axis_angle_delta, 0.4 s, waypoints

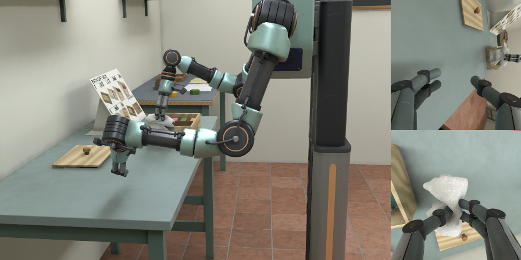R 497 -303 153, 17 25 -95, -3 97 25, 7, tips 0 -13 144, 12 11 146, -12 11 146. L 521 141 111, 15 -79 -60, -21 -61 76, 50, tips 0 34 146, 12 -33 147, -12 -33 147. Base. Camera 110 1551 563, 13 -96 -24, -99 -13 -2

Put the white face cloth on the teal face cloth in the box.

right position: -0.3 -0.6 -0.8; rotation: 0.90 0.38 0.21 3.8; gripper: 0.1; thumb: 0.0 1.8 -0.9; index: 0.0 -1.5 -0.7; middle: 0.0 -1.3 -0.5
left position: 0.0 0.0 0.0; gripper: 4.9; thumb: 0.0 0.1 0.0; index: 0.0 0.0 0.0; middle: 0.0 0.0 0.0
base: 0.0 0.0 0.0
